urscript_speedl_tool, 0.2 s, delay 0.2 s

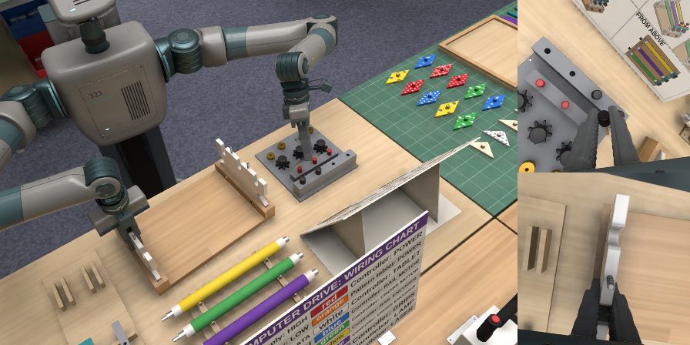R -373 961 598, -1 100 -1, 78 1 62, 12. L 87 930 853, 17 93 -32, -8 -31 -95, 16. Base. Camera 1902, -4 76 65, 100 6 0

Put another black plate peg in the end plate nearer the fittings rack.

speedl(in_tool([0.000, 0.000, 0.000, 0.00, 0.00, 0.00]), a=5) # right
rq_move(254) # right
speedl(in_tool([-0.053, 0.011, 0.013, 0.10, -0.39, -0.49]), a=5) # left
rq_move(254) # left
set_base([0.000, 0.000, 0.00])
